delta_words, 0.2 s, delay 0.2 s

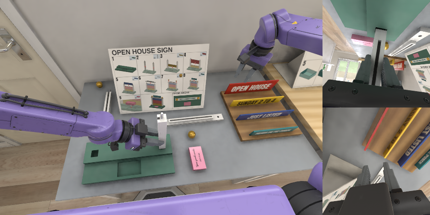R 345 441 457, 0 100 0, 74 0 -68, 32. L -9 505 204, 79 61 9, -11 0 99, 25. Base. Head -6 56. Camera 1384, 0 83 56, 100 0 0

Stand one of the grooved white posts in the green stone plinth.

R right 0 L down 21 close 10 B500500500
